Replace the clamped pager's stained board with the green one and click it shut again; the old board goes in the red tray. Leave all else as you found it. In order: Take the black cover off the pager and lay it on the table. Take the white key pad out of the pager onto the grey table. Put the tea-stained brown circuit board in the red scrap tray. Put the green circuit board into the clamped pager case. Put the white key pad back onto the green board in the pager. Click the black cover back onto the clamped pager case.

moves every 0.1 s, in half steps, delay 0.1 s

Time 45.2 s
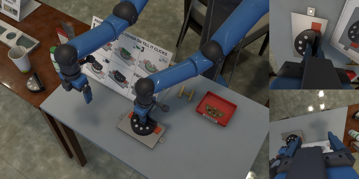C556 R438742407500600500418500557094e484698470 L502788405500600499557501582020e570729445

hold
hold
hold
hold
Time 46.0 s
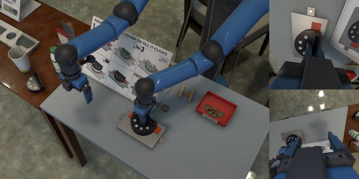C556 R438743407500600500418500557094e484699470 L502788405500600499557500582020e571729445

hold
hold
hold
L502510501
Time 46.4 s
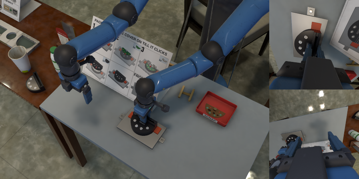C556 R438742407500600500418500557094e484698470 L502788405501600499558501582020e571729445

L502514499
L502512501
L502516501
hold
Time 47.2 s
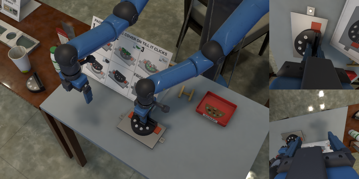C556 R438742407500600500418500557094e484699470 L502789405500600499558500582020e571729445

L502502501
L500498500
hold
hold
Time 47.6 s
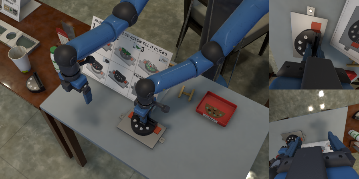C556 R438743407500600501418500557094e484699470 L502789405500600499558500582020e571729445

hold
hold
hold
L500496500
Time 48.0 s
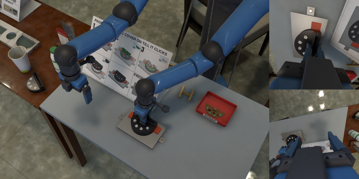C556 R438743407500600500418500557094e484698470 L502789405500600499558500582020e571729445

hold
hold
L500496500500500500518
hold
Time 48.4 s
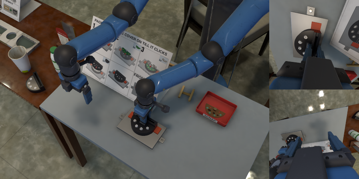C556 R438743407500600501418500557094e484698470 L502789405500600499558500582020e571729445

hold
hold
L502500501
hold
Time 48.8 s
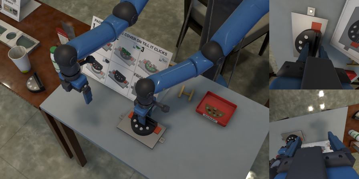C556 R438743407500600500418500557094e484698470 L502788405500600499558500582038e571729445

L502492501500500500540
L502476501500500500540
L505462497500500500540
L516448490500500500528
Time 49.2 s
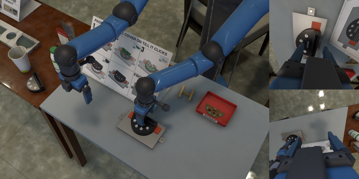C556 R438743407500600501418500557094e484698470 L502783404500600499558501582078e571729445

L529448481
L542462471
L541476468
L530486478
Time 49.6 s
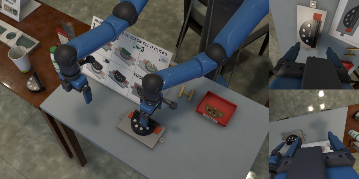C556 R438743407500600500418500557094e484698470 L510774399500600499557501582094e575731443

L517494491
hold
L500498500
hold
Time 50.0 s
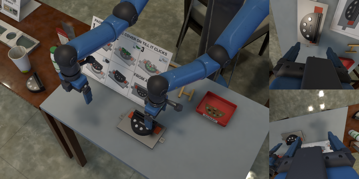C556 R438743407500600500418500557094e484698470 L512774398500600499558500582094e576732442

hold
hold
hold
hold
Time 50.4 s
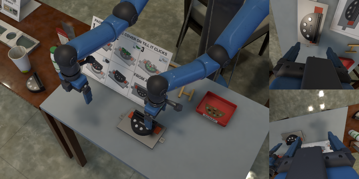C556 R438743407500600501418500557094e484698470 L512774398500600499558500582094e576731442

hold
hold
hold
hold
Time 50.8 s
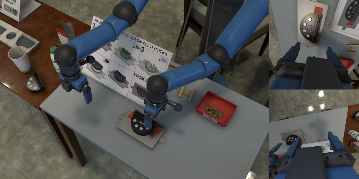C556 R438743407500600500418500557094e484698470 L512774398500600499558500582094e576731442

hold
hold
hold
hold
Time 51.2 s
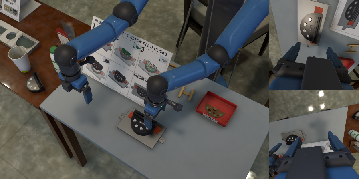C556 R438743407500600500418500557094e484698470 L512774398500600499558500582094e576731442

hold
hold
hold
hold
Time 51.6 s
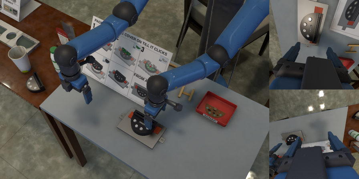C556 R438743407500600500418500557094e484698470 L512774398500600499558500582094e576731442

done
